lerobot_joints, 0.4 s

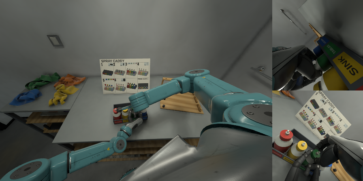R joints 67 49 -90 130 29 -100 111, 401 -214 127, 0 0 -100, 87 -50 -1, 20, tips 7 36 123, 26 71 125, 7 72 125. L joints 54 -1 -111 78 -67 -38 39, 404 -214 99, 91 -42 -7, 42 91 -2, 16, tips 7 -26 123, 14 -70 125, 7 -45 63. Torso joints 376. Base. Head -32 45. Camera 114 -42 616, 60 -38 -70, -54 -84 0
{"right_j1.pos": 66.8, "right_j2.pos": 48.6, "right_j3.pos": -89.9, "right_j4.pos": 130.4, "right_j5.pos": 28.7, "right_j6.pos": -100.2, "right_j7.pos": 110.8, "right_grip.pos": 21, "right_thumb_x.pos": 7.4, "right_thumb_y.pos": 36.5, "right_thumb_z.pos": 122.8, "right_index_x.pos": 26.1, "right_index_y.pos": 71.1, "right_index_z.pos": 125.1, "right_middle_x.pos": 7.4, "right_middle_y.pos": 72.4, "right_middle_z.pos": 124.6, "left_j1.pos": 54.3, "left_j2.pos": -0.9, "left_j3.pos": -111.4, "left_j4.pos": 77.6, "left_j5.pos": -66.9, "left_j6.pos": -38.3, "left_j7.pos": 39.3, "left_grip.pos": 17, "left_thumb_x.pos": 6.8, "left_thumb_y.pos": -26.5, "left_thumb_z.pos": 123.0, "left_index_x.pos": 14.3, "left_index_y.pos": -70.1, "left_index_z.pos": 125.0, "left_middle_x.pos": 6.9, "left_middle_y.pos": -44.7, "left_middle_z.pos": 62.8, "t1.pos": 376.3, "forward.pos": 0.0, "left.pos": 0.0, "turn_left.pos": 0.0, "pan.pos": -32.4, "tilt.pos": 44.7}

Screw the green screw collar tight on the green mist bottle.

{"right_j1.pos": 66.8, "right_j2.pos": 48.2, "right_j3.pos": -89.7, "right_j4.pos": 129.7, "right_j5.pos": 28.9, "right_j6.pos": -101.7, "right_j7.pos": 112.1, "right_grip.pos": 4, "right_thumb_x.pos": 23.8, "right_thumb_y.pos": 66.7, "right_thumb_z.pos": 107.9, "right_index_x.pos": 21.7, "right_index_y.pos": 57.2, "right_index_z.pos": 121.1, "right_middle_x.pos": 5.8, "right_middle_y.pos": 57.8, "right_middle_z.pos": 119.4, "left_j1.pos": 53.7, "left_j2.pos": -1.0, "left_j3.pos": -112.0, "left_j4.pos": 76.5, "left_j5.pos": -66.3, "left_j6.pos": -38.0, "left_j7.pos": 39.1, "left_grip.pos": 1, "left_thumb_x.pos": 15.8, "left_thumb_y.pos": -46.4, "left_thumb_z.pos": 117.0, "left_index_x.pos": 18.4, "left_index_y.pos": -47.9, "left_index_z.pos": 118.0, "left_middle_x.pos": 6.9, "left_middle_y.pos": -44.8, "left_middle_z.pos": 62.9, "t1.pos": 376.1, "forward.pos": 0.1, "left.pos": 0.0, "turn_left.pos": 0.0, "pan.pos": -32.5, "tilt.pos": 44.6}
